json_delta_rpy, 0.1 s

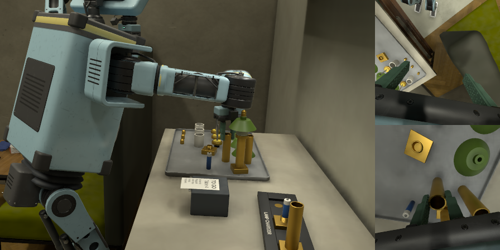R 522 -208 928, 0 0 -100, 96 -30 0, 31. L 353 249 1213, 0 0 -100, 0 100 0, 110. Base. Camera -516 -1195 1382, 62 73 -28, 77 -64 4

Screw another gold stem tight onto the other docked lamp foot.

{"right": {"position": {"x": -0.7, "y": 1.2, "z": 8.0}, "grip": 0.22}}
